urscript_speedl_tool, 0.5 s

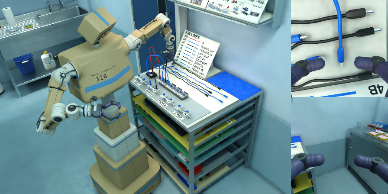R -203 783 1004, 100 9 5, 5 0 -100, 40, tips 0 -29 130, 0 28 131. L 108 1103 2016, 0 100 0, -38 0 92, 40, tips 0 29 130, 0 -28 131. Base. Camera 1157, -6 58 81, 99 10 0

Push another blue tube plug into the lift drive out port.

speedl(in_tool([0.000, -0.001, 0.001, 0.00, 0.00, 0.00]), a=5) # right
rq_move(173) # right
set_thumb([0.000, 0.000, 0.000]) # right
set_index([0.000, 0.000, 0.000]) # right
speedl(in_tool([-0.017, 0.010, 0.070, 0.01, -0.01, 0.06]), a=5) # left
rq_move(202) # left
set_thumb([0.000, -0.012, 0.000]) # left
set_index([0.000, 0.016, -0.001]) # left
set_base([0.000, 0.000, 0.000])
